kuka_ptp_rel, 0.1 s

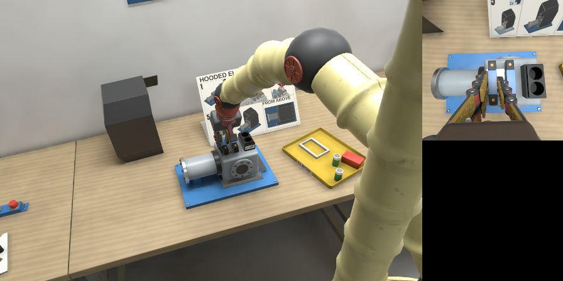R joints -33 35 30 66 -9 26 19, 713 417 184, 36 15 -92, 36 -93 -1, 17. Torso joints 378. Base. Camera -212 300 969, 76 13 -64, 10 -99 -9

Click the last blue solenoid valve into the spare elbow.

PTP_REL {A1 0.00, A2 0.05, A3 0.03, A4 0.00, A5 -0.04, A6 -0.09, A7 0.04}
GRIP(32.4)
